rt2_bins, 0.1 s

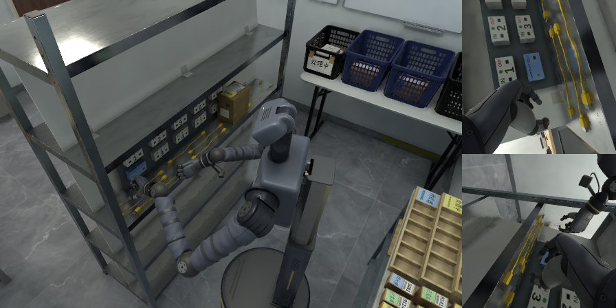R 524 -114 76, 78 -25 -57, 31 95 1, 19, tips 15 21 125, 16 68 126, 6 43 75, -10 40 66, -21 39 60. L 662 107 121, 75 32 -58, -39 92 0, 19, tips 15 -21 125, 15 -68 126, 6 -43 75, -10 -40 66, -21 -39 60. Base. Camera -26 844 1266, 21 -68 -70, -95 -30 1

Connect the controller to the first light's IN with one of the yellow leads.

0 131 128 128 129 128 115 221 128 130 127 129 123 126 128 128 126 128 128 127 128 128 127 134 130 122 128 127 142 221 128 126 127 129 133 126 128 128 126 128 128 127 128 128 127 128 128 128
